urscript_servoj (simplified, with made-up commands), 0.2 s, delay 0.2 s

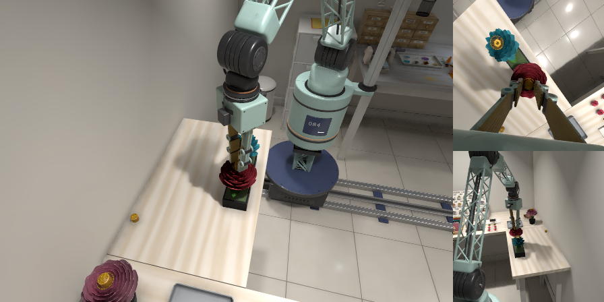R joints 24 31 100 0 50 -159, 725 -303 197, 0 0 -100, 70 71 0, 34. Torso joints 21. Base. Camera 1278 -208 788, -69 -17 -70, -23 97 0
servoj([0.4124, 0.5365, 1.7367, 0.0018, 0.8705, -2.7800])
rq_move(205)
set_torso([0.021])
set_base([0.000, 0.000, 0.0000])

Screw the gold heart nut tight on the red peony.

servoj([0.4123, 0.5365, 1.7367, 0.0015, 0.8706, -2.8725])
